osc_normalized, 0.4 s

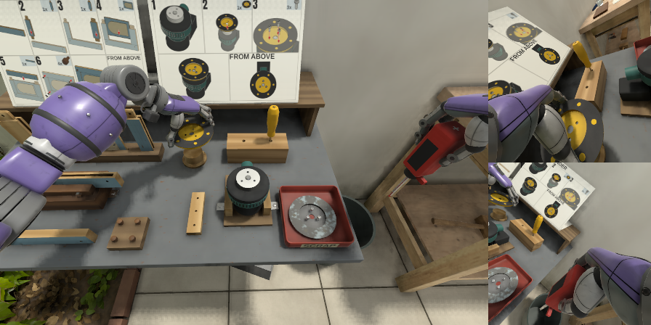R 415 -348 268, 0 0 -100, 98 21 0, 35, tips 14 21 124, 22 71 125, 4 72 126, -13 61 120. L 605 147 131, 2 -2 -100, -66 75 -2, 96, tips 16 22 117, 21 -111 122, 4 -111 123, -13 -106 121. Base. Head 0 50. Camera 140 0 562, 64 0 -77, 0 -100 0

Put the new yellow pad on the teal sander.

[0.000, 0.000, 0.000, 0.000, 0.000, 0.000, 0.57, 0.000, 0.000, 0.000, 0.000, 0.000, 0.000, 0.000, 0.000, 0.000, -0.001, 0.023, 0.006, -0.338, -0.336, 0.271, -0.005, 0.000, 0.084, -1.00, 0.000, 0.000, 0.000, 0.000, 0.000, 0.000, 0.000, 0.000, 0.000, 0.000, 0.000, 0.000, 0.000, 0.000, 0.000, 0.000, 0.000]
